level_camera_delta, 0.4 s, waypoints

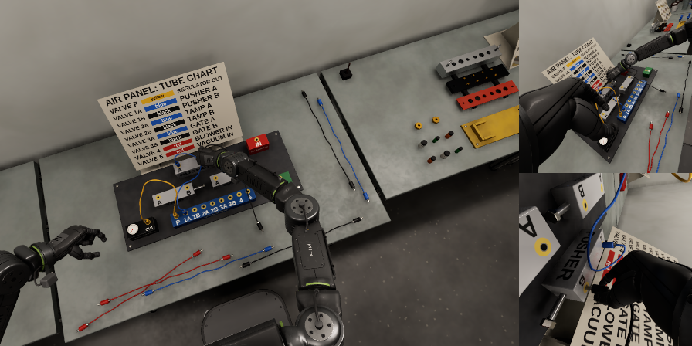R -206 1128 492, -17 72 68, -98 -7 -17, 4, tips 12 27 105, 14 50 106, 6 37 54, -8 36 48, -18 34 44. L -405 841 117, 41 91 -11, -26 0 -97, 14, tips 12 -21 105, 13 -58 105, 5 -37 62, -8 -34 55, -18 -33 50. Base. Camera 1220, -1 94 35, 100 1 0

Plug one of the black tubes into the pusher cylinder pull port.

R500504500500500500496t501510498i501491497m500500500r500500500l500500500 L500500500t500500500i500500500r500500500l500500500
